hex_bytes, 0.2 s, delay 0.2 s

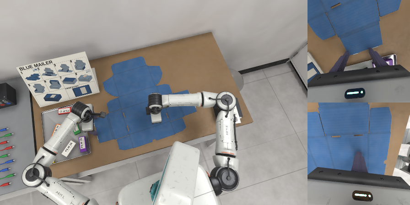R 16 1166 364, 1 100 1, 13 0 -99, 0. L -309 1166 322, 1 100 0, 13 0 -99, 80. Base. Camera 1181, 1 93 37, 100 -1 0

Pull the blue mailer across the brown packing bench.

8767776CF80375A7FAFFF88A7666E77F58007C95F4800800800
